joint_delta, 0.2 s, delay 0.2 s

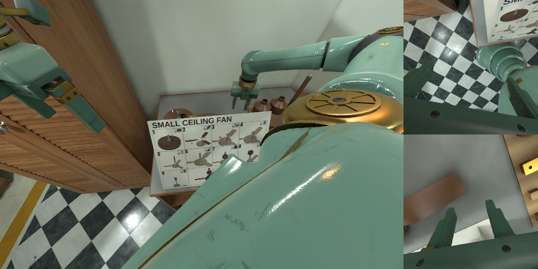R joints 69 97 -85 108 110 -82 90, 314 -530 943, 0 0 -100, -82 -57 0, 46. L joints 120 12 -89 92 153 -117 58, 404 -4 1208, 0 0 -100, -89 -46 0, 110. Torso joints 369. Base. Head -46 54. Camera 106 -53 1396, 40 -42 -81, -72 -70 0

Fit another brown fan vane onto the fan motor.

R536573441489511530675500 L501500500500500500500500 B500500500
